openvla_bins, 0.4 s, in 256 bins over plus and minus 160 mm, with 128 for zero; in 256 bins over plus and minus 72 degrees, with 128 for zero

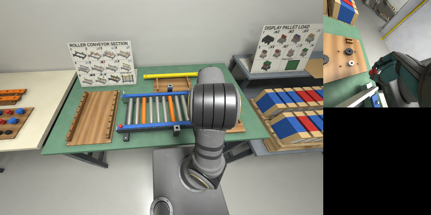R 272 26 616, 0 56 83, 65 63 -43, 10, tips 12 28 104, 20 51 105, 5 49 105. Base. Camera 1466, 0 -57 -82

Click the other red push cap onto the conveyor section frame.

83 147 133 128 139 143 0 128 128 128 128 128 128 128 128 128 128 128 128
